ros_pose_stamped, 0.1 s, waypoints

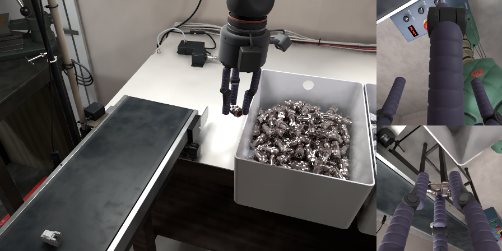R 450 -599 235, 4 10 -99, -99 14 -3, 28. L 571 -24 426, 0 0 -100, 0 -100 0, 102. Camera 351 -73 619, 27 -73 -63, -94 -33 -2
right_pose: {position: {x: 0.4499, y: -0.5994, z: 0.2349}, orientation: {x: -0.657, y: 0.752, z: 0.024, w: 0.047}}
right_gripper: {position: 0.0283}
left_pose: {position: {x: 0.5711, y: -0.0236, z: 0.4258}, orientation: {x: -1.000, y: 0.000, z: 0.001, w: 0.001}}
left_gripper: {position: 0.1020}

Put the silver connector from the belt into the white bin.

right_pose: {position: {x: 0.3982, y: -0.6170, z: 0.2173}, orientation: {x: -0.757, y: 0.651, z: 0.030, w: 0.052}}
right_gripper: {position: 0.0101}
left_pose: {position: {x: 0.5713, y: -0.0233, z: 0.4260}, orientation: {x: -1.000, y: 0.001, z: 0.000, w: 0.000}}
